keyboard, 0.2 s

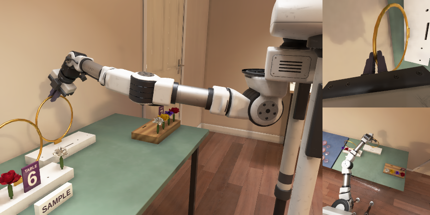R -458 279 1106, -61 74 29, 67 67 -32, 8. Base. Camera 1342, 1 27 96, 100 -2 0

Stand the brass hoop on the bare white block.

> x8
